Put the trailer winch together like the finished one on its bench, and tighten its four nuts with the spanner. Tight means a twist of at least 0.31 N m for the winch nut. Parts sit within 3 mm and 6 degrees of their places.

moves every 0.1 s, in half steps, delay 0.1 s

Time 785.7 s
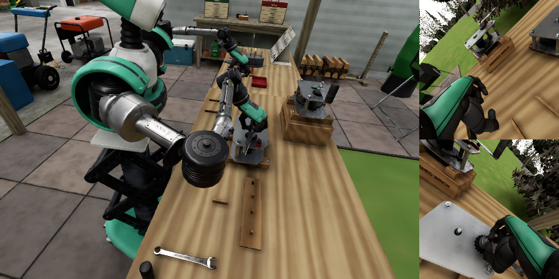C538 R540616404500600500597500475001t517536606i519558607m507545562r490542556l478541551e496579327 L540608515500600500407500536021t517478607i517428608m506456574r490460566l478461559e438566552

R500502498500504500500
R500502498500504502500
R500502498500504502500
hold
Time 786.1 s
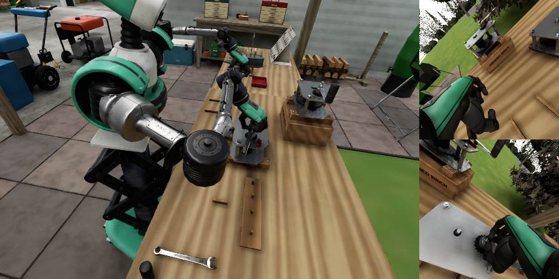C538 R540616404500600500596500472001t517536606i519558607m507545562r490542556l478541551e497580328 L540608515500600500407500536021t517478607i517428608m506456574r490460566l478461559e438566552

R500502498502502500500
R500502498502504500500t506527477
hold
R500502498500504500500
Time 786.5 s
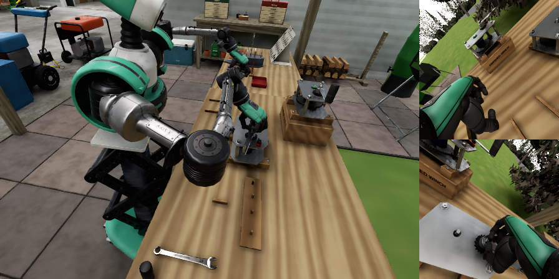C538 R540616404500600500595500470001t517536606i519558607m507545562r490542556l478541551e497580328 L540608515500600500407500536021t517478607i517428608m506456574r490460566l478461559e438566552

hold
R500502500500504502500
hold
hold
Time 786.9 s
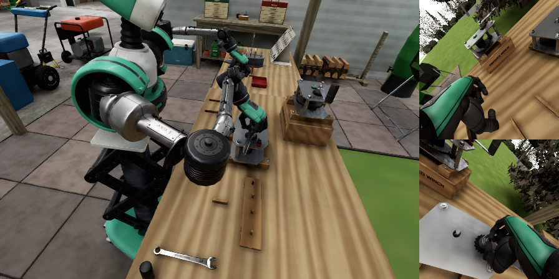C538 R540616404500600500595500468001t517536606i519558607m507545562r490542556l478541551e497580329 L540608515500600500407500536021t517478607i517428608m506456574r490460566l478461559e438566552

R500502498500502500500
R500502498500504500500
hold
R502502498500504500500
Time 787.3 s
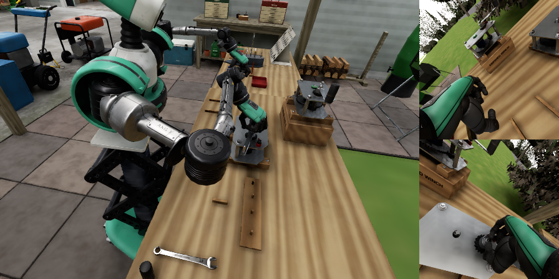C538 R540616404500600500594500466001t517536606i519558607m507545562r490542556l478541551e497580329 L540608515500600500407500536021t517478607i517428608m506456574r490460566l478461559e438566552

hold
R500502500500506502500
R500502500500508502500
R502502498500508500500
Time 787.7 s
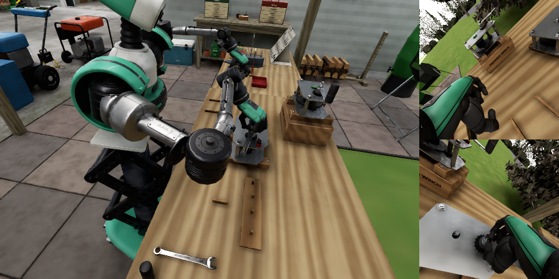C538 R540616404500600500593500464001t517536606i519559607m507545562r490542556l478541551e498580330 L539608515500600500407500536021t517478607i517428608m506456574r490460566l478461559e438566552

R500502498500506500500t506527476i506474481
hold
R502502498500504502500
R502502500502504500500
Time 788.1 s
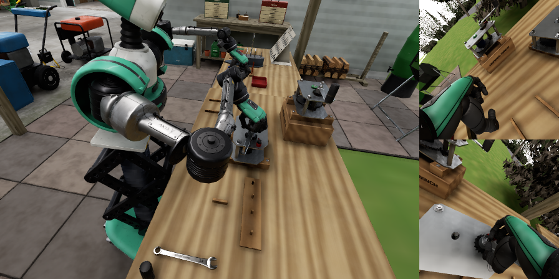C538 R540616404500600500592500460001t518536606i519558607m507545562r490542556l478541551e498580331 L540608515500600500407500536021t517478607i517428608m506456574r490460566l478461559e438566552

R502500500502504500500
R500500500500498500500
hold
hold
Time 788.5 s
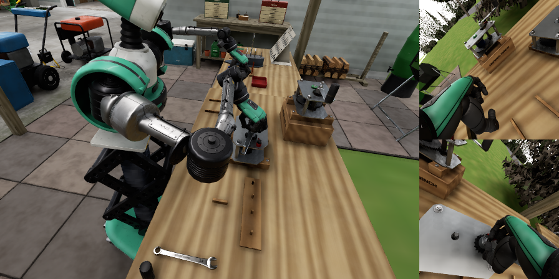C538 R540616404500600500592500460001t518536606i519558607m507545562r490542556l478541551e498580331 L540608515500600500407500536021t517478607i517428608m506456574r490460566l478461559e438566552

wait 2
Rt503516490i503485492
Rt500499500i500499500
Ri500501500
Rt500498500i500502500
Rt500498500i500502500
Rt500498500i500503500
Rt500491500i499509500m500499504r500500503l500500502
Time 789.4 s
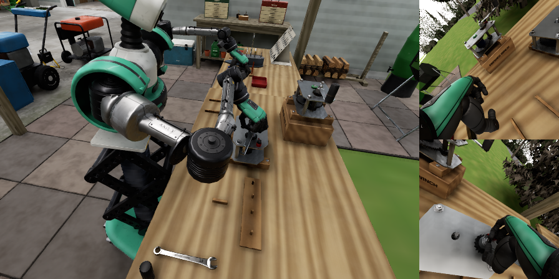C538 R540616404500600500592500460005t518533606i518561608m507545562r490542556l478541551e498580331 L540608515500600500407500536021t517478607i517428608m506456574r490460566l478461559e438566552

Rt499488501i498512500m500498507r500499504l500499503
Rt499491501i499508500m500499508r500497504l500498506
Rt499497500m500500506r500499505
Rm500500505r500499505l500500503
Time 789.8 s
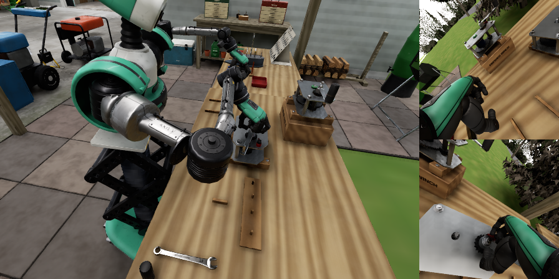C538 R540616404500600500592500460020t517522607i517572608m507543569r490541560l478540555e498580331 L540608515500600500407500536021t517478607i517428608m506456574r490460566l478461559e438566552

Rr500501503l501500502
Rr500500502
Rr500500502l500500501
Rl500500501
hold
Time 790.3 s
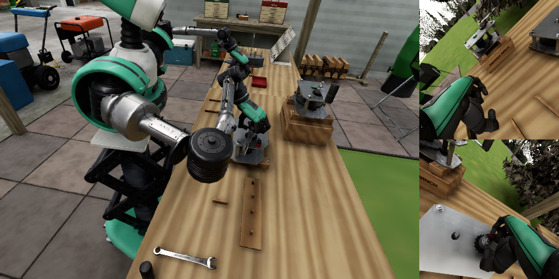C538 R540616404500600500592500460020t516522606i517572608m507543574r490540566l479539559e498580331 L540608515500600500407500536021t517478607i517428608m506456574r490460566l478461559e438566552

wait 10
R500500498500494500500
R500500500500490500500
R500500500500486500500
R500498500500486500500
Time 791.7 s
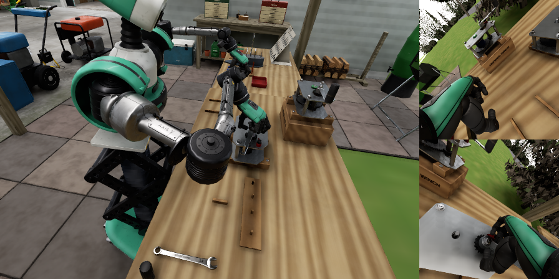C538 R540616404500600500594500466020t516522606i517572608m507543574r490540566l479539559e497580330 L540608515500600500407500536021t517478607i517428608m506456574r490460566l478461559e438566552

R500498498500486500500
R500498500500486500500
R500500500500486500500
R500500500500486500500
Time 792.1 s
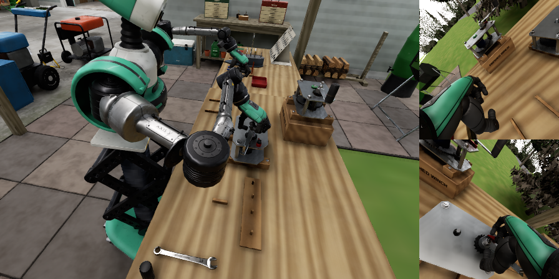C538 R540616404500600500597500476020t516522606i517572608m507543574r490540566l479539559e496580327 L540608515500600500407500536021t517478607i517428608m506456574r490460566l478461559e438566552

R500500498500486500500
R500500498500486500500
R500500500500486500500
R500498500500486500500
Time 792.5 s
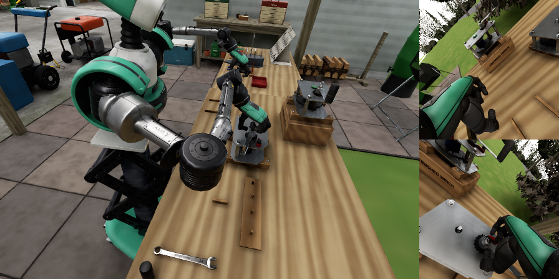C538 R540616403500600499599500484020t516522606i517572608m507543574r490540566l479539559e495580325 L540608515500600500407500536021t517478607i517428608m506456574r490460566l478461559e438566552

hold
hold
hold
R500494502
R500484500
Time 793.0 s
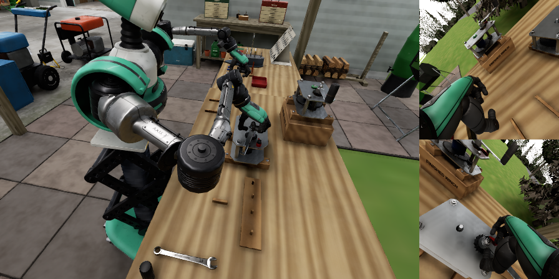C538 R540616403500600499599500489020t516522606i517572608m507543574r490540566l479539559e494580324 L540608515500600500407500536021t517478607i517428608m506456574r490460566l478461559e438566552

R500470500
R499458496500498500500
R501450484e496474489
R502450468500498500500
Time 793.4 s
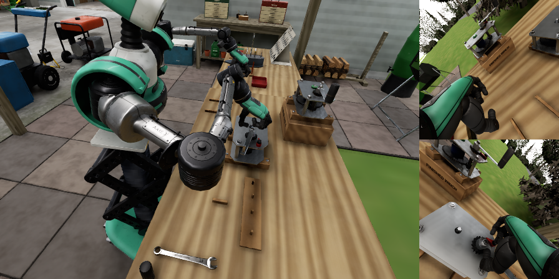C538 R540610403500600499599500490020t516522606i517572608m507543574r490540566l479539559e494577323 L540608515500600500407500536021t517478607i517428608m506456574r490460566l478461559e438566552

R502464445500496500500
R504478425
R504490411502494502500
R504492409502494502500
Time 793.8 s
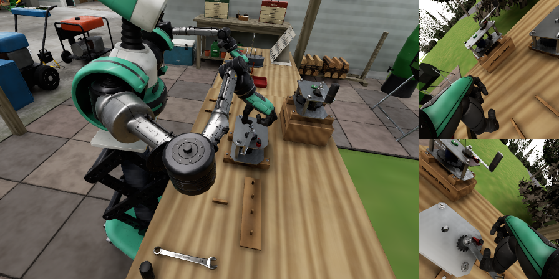C538 R541603391500600499600500492020t516522606i517572608m507543574r490540566l479539559e484574313 L540608515500600500407500536021t517478607i517428608m506456574r490460566l478461559e438566552

R505492407500494500500e423488443
R504492409500494500500
R503494407500494500500
R501498407500494500500
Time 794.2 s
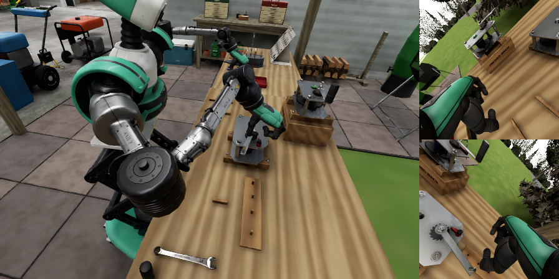C538 R542601372500600500600500497020t516522606i517572608m507543574r490540566l479539559e468572302 L540608515500600500407500536021t517478607i517428608m506456574r490460566l478461559e438566552

R501500407500496500500
R501506409500496500500
R499512408500496500500
R499512408500496500500
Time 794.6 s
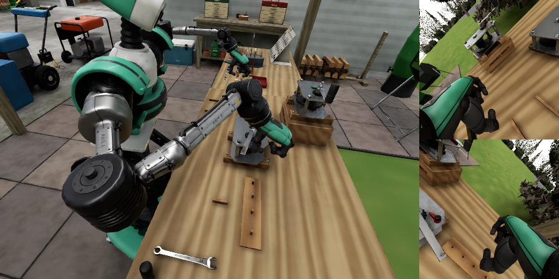C538 R542602355500600500600500500020t516522606i517572608m507543574r490540566l479539559e457571298 L540608515500600500407500536021t517478607i517428608m506456574r490460566l478461559e438566552

R499514408500496500500
R498516410
R496516410500498500500
R496514410500496500500
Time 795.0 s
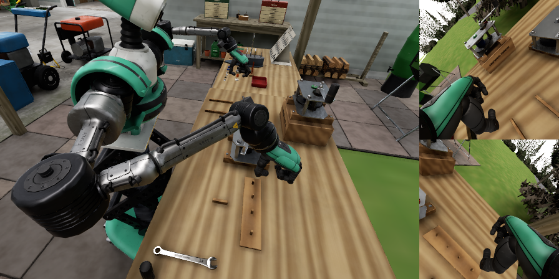C538 R542605334500600500600500503020t516522606i517572608m507543574r490540566l479539559e441568295 L540608515500600500407500536021t517478607i517428608m506456574r490460566l478461559e438566552

R498512410
R498512412500496500500
R497514414
R499512418500496500500
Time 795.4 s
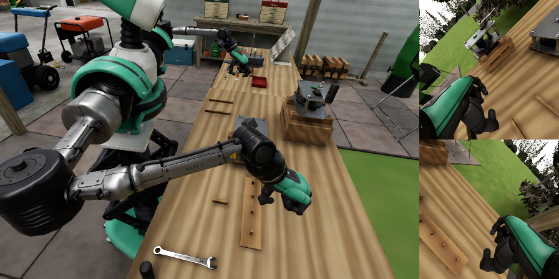C538 R541608318499600500600501505020t516522606i517572608m507543574r490540566l479539559e436567295 L540608515500600500407500536021t517478607i517428608m506456574r490460566l478461559e438566552

R499512431
R496510444
R497506463
R498502477
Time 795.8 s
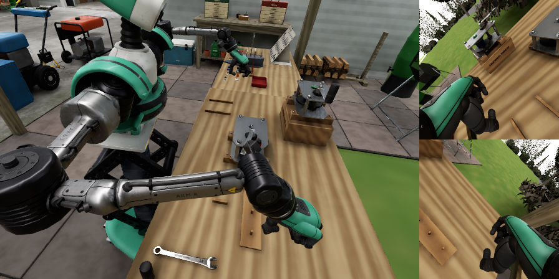C538 R541610303499600501600501507020t516522606i517572608m507543574r490540566l479539559e433566295 L540608515500600500407500536021t517478607i517428608m506456574r490460566l478461559e438566552

R500500490
R501500496498498500500
hold
hold
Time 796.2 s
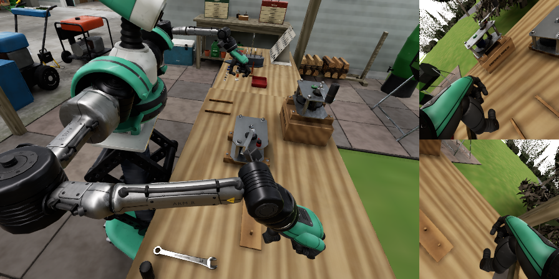C538 R541611300499600500600501508020t516522606i517572608m507543574r490540566l479539559e433566295 L540608515500600500407500536021t517478607i517428608m506456574r490460566l478461559e438566552

hold
B497504496
B493510488
B488518479
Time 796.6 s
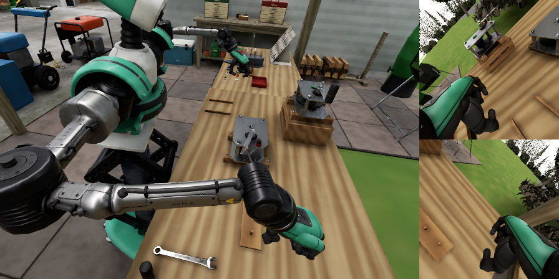C538 R540611300499600500600501507020t516522606i517572608m507543574r490540566l479539559e432566295 L540608514499600501407499537021t517478607i517428608m506456574r490460566l478461559e438566552

B484524471
B480531464
B477536458
B475540453
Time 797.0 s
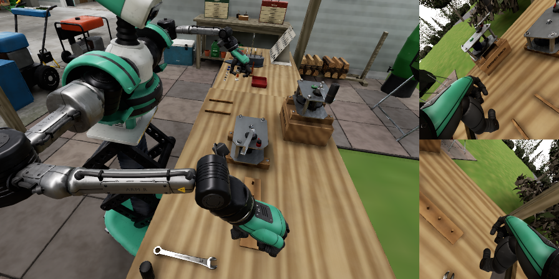C538 R518611302499600500600501497020t516522606i517572608m507543574r490540566l479539559e410566309 L541608515500600501411499546021t517478607i517428608m506456574r490460566l478461559e444566564

B473542450
B473544449
B472544449
B474542451
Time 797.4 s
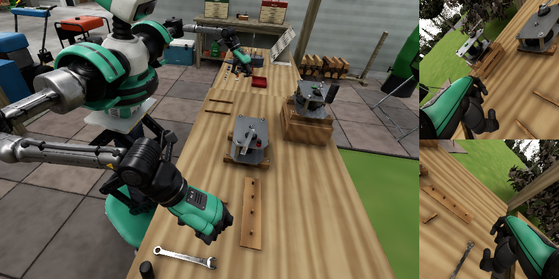C538 R493611307500600500599500484020t516522606i517572608m507543574r490540566l479539559e390566325 L542608516500600501418500557021t517478607i517428608m506456574r490460566l478461559e451566575

B475539454
B478535460
B481529466
B486522474
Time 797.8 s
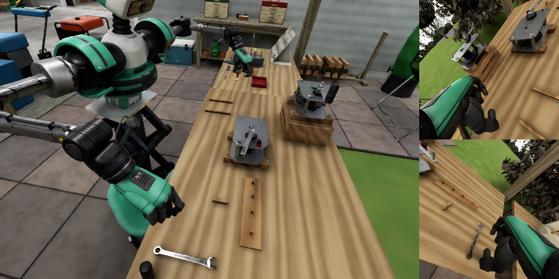C538 R467610317500600500596500471020t516522606i517572608m507543574r490540566l479539559e365566351 L544608518500600500426500567021t517478607i517428608m506456574r490460566l478461559e463566589

B490514482
B495507492
hold
hold
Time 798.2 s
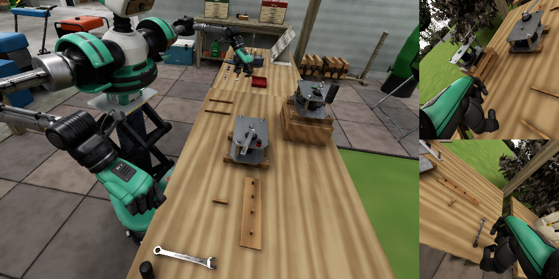C538 R461611320500600500595500468020t516522606i517572608m507543574r490540566l479539559e360566357 L544608517500600500428500570021t517478607i517428608m506456574r490460566l478461559e466566591

hold
hold
hold
hold
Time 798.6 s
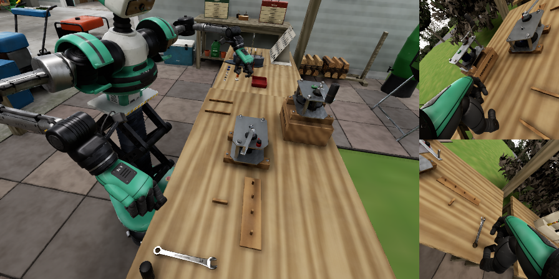C538 R461611320499600500595501468020t516522606i517572608m507543574r490540566l479539559e360566357 L544608517500600500428500570021t517478607i517428608m506456574r490460566l478461559e466566591

hold
R501502496
R501504492500502500500
R501508486
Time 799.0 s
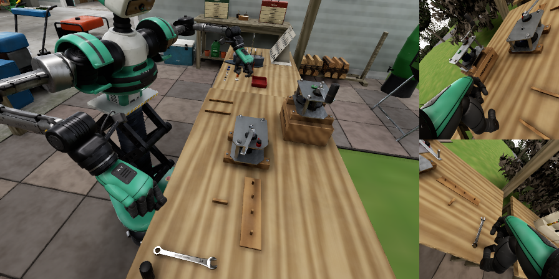C538 R461611319499600500595501468020t516522606i517572608m507543574r490540566l479539559e360566357 L545608517500600501428500570021t517478607i517428608m506456574r490460566l478461559e466566591

R502512478500504500500
R504518468500506500500
R503522460500508500500t500499500
R504526456500508500500
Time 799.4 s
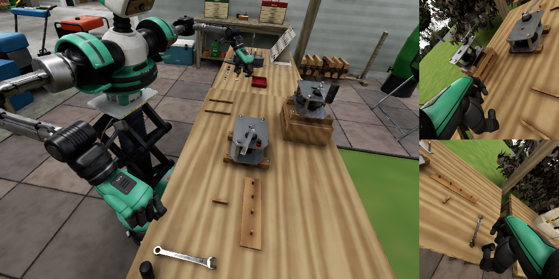C538 R462615313499600500593501464020t516522606i517572608m507543574r490540566l479539559e363567356 L544608517500600500428500570021t517478607i517428608m506456574r490460566l478461559e466566591

R504526456500508500500
R506528456500508500500
R506528456498508500500
R506532458498506500500
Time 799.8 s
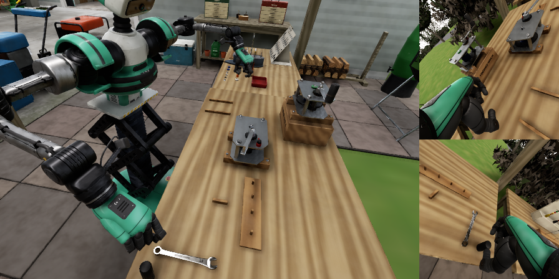C538 R463620304499600501591501459021t516522606i517572608m507543574r490540566l479539559e368570354 L544608517500600500428500570021t517478607i517428608m506456574r490460566l478461559e466566591

R503534462498506498500
R504536468
R505536474500502500500
R503534482
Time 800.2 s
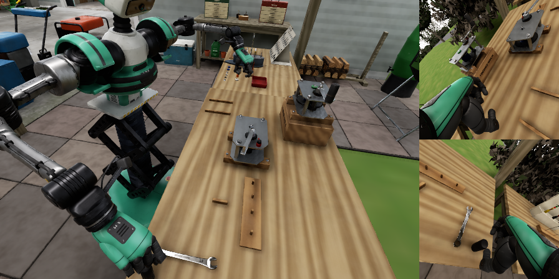C538 R464627297500600500590500457021t516522607i517572608m507543574r490540566l479539559e371571353 L544608517500600501428500570021t517478607i517428608m506456574r490460566l478461559e466566591

R503530486
R500520490
R501512496
R500504498
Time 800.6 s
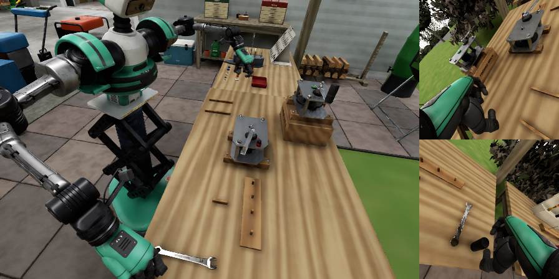C538 R464632295499600501590501457021t516522606i517572608m507543574r490540566l479539559e374574352 L545608517500600501428500570021t517478607i517428608m506456574r490460566l478461559e466566591

hold
hold
hold
R500504500
R502510500
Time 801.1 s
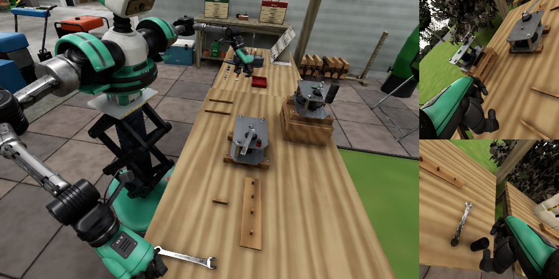C538 R464633294500600500590501457021t516522606i517572608m507543574r490540566l479539559e375574352 L544608517500600501428500570021t517478607i517428608m506456574r490460566l478461559e466566591

R502516500
R502520500
R500522500
R500520502
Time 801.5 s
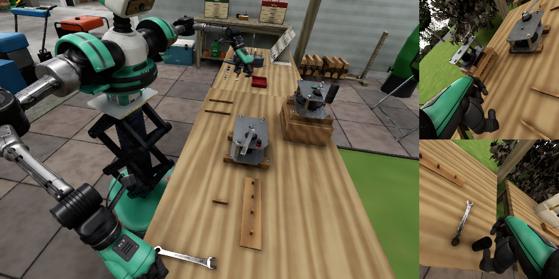C538 R465636294499600500590501457021t516522606i517572608m507543574r490540566l479539559e375575352 L545608517500600501428500570021t517478607i517428608m506456574r490460566l478461559e466566591

R498516502
R500512500
R500508500
R500504500
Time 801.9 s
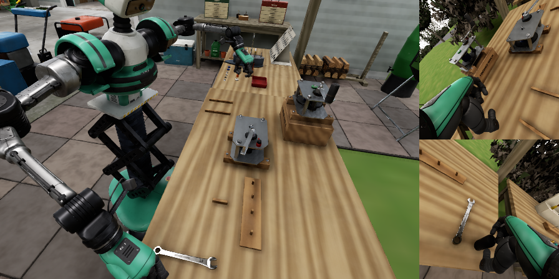C538 R464640294500600500590500457021t516522606i517572608m507543574r490540566l479539559e376575352 L544608517500600500428500570021t517478607i517428608m506456574r490460566l478461559e466566591

hold
R500502500t501503500i500497500
Rt501505500i500495500
Ri500495500
Rt500503500i500495500
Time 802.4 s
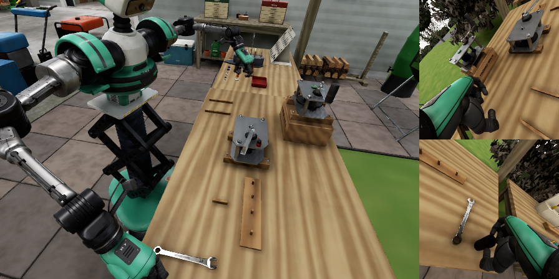C538 R464640294500600500590500457016t517525607i517568608m507543573r490540566l479539559e376575352 L544608517500600500428500570021t517478607i517428608m506456574r490460566l478461559e466566591

Rt500501500i501495500
Rt499498499i500499499
Rt500502499i501497498m500500499r500500498l500500499
Rt501506498i501495497m500500497r500500497l500500497
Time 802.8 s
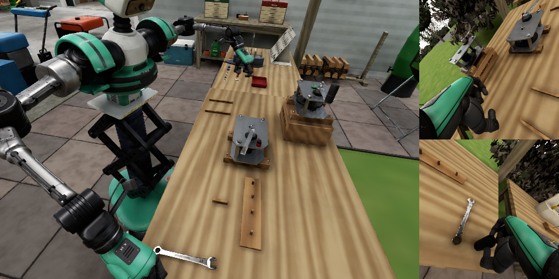C538 R464640295500600500590501457015t517525606i517566608m507543573r490540566l479539559e376575352 L544608517500600500428500570021t517478607i517428608m506456574r490460566l478461559e466566591

Rt501507498i501494498m500500497r500500497l501500497
Rt501507498i501492498m500500497r500500497
Rm500500497r500500497l501501498
Rm500500497r500500497l500500498
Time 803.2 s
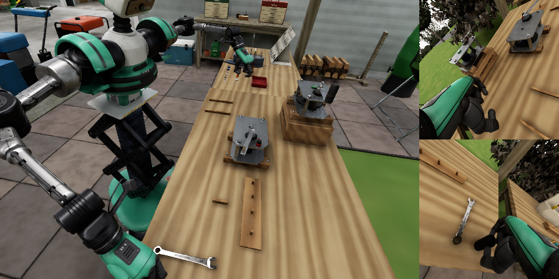C538 R464640295500600500590501457012t517527606i518565607m507543570r490540563l479539556e376575352 L544608517500600500428500570021t517478607i517428608m506456574r490460566l478461559e466566591

Rt500507497m500500497r500500497l500500498
Rm500500497r500500497l500500498
hold
Rm500501497r500501498l500501498
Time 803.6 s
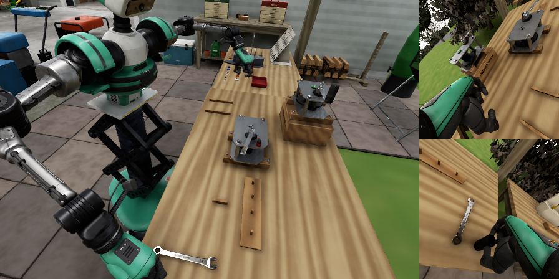C538 R464640295500600500590501457012t518527606i517565608m507544566r490540559l479540554e376575352 L544608517500600500428500570021t517478607i517428608m506456574r490460566l478461559e466566591

hold
hold
Ri501491496m500501499r499501499l500501499
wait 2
Rr500501499
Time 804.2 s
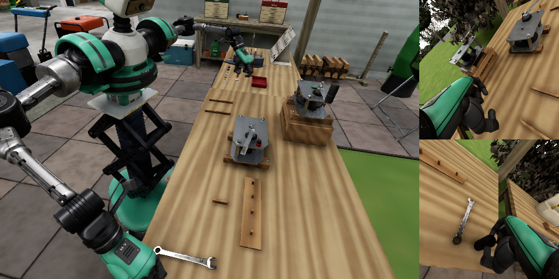C538 R464640295500600500590501457013t518527606i517565608m507545562r490542556l478542551e376575352 L544608517500600500428500570021t517478607i517428608m506456574r490460566l478461559e466566591

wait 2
R500500500
R500498500
R500492500
R500488500
R500484500
R500482500
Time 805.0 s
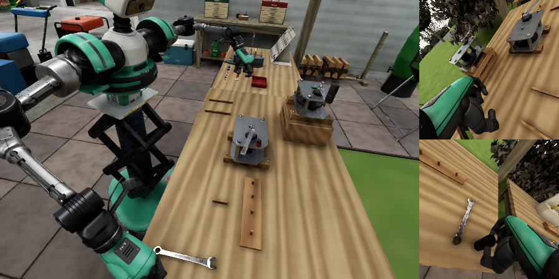C538 R464639295499600500590501457013t518527607i517565608m507545562r490542556l478542551e375575352 L545608517500600501428499570021t517478607i517428608m506456574r490460566l478461559e466566591

R500480500
R500482500
R500486500
R500490500
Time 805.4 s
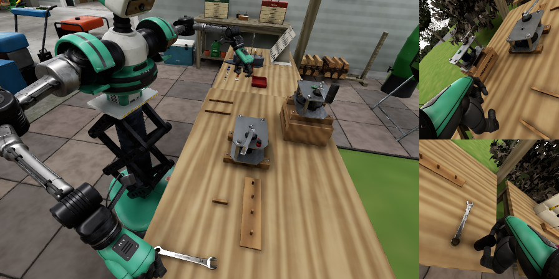C538 R464635295500600500590501457013t518527607i517565608m507545562r490542556l478542551e375574352 L544608517500600501428500570021t517478607i517428608m506456574r490460566l478461559e466566591

hold
R500496500
hold
hold
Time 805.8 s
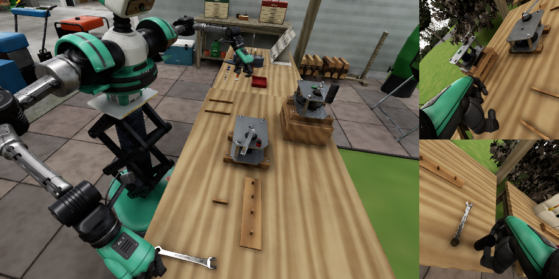C538 R464634295499600500590501457013t518527607i517565608m507545562r490542556l478542551e375574352 L544608517500600501428500570021t517478607i517428608m506456574r490460566l478461559e466566591

R501496504
R504492509
R511484516
R516476523
